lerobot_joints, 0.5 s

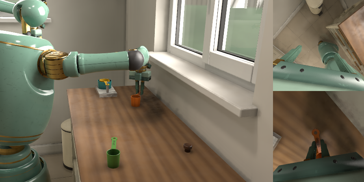R joints 113 49 -102 86 -116 101 -13, 591 -316 62, 0 0 -100, 30 -96 0, 15. L joints 21 135 14 129 164 -91 63, 366 303 246, 0 0 -100, 0 -100 0, 110. Torso joints 189. Base. Camera -610 -1194 541, 76 57 -30, 61 -79 3
{"right_j1.pos": 112.9, "right_j2.pos": 49.3, "right_j3.pos": -101.8, "right_j4.pos": 85.9, "right_j5.pos": -116.3, "right_j6.pos": 101.2, "right_j7.pos": -12.7, "right_grip.pos": 14, "left_j1.pos": 20.7, "left_j2.pos": 135.1, "left_j3.pos": 14.2, "left_j4.pos": 128.8, "left_j5.pos": 164.0, "left_j6.pos": -90.7, "left_j7.pos": 63.5, "left_grip.pos": 100, "t1.pos": 188.8, "forward.pos": 0.0, "left.pos": 0.0, "turn_left.pos": 0.0}

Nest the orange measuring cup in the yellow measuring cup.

{"right_j1.pos": 114.4, "right_j2.pos": 47.6, "right_j3.pos": -100.9, "right_j4.pos": 87.0, "right_j5.pos": -116.6, "right_j6.pos": 103.7, "right_j7.pos": -6.9, "right_grip.pos": 9, "left_j1.pos": 20.7, "left_j2.pos": 135.1, "left_j3.pos": 14.2, "left_j4.pos": 128.8, "left_j5.pos": 163.9, "left_j6.pos": -90.7, "left_j7.pos": 63.5, "left_grip.pos": 100, "t1.pos": 188.8, "forward.pos": 0.0, "left.pos": 0.0, "turn_left.pos": 0.0}
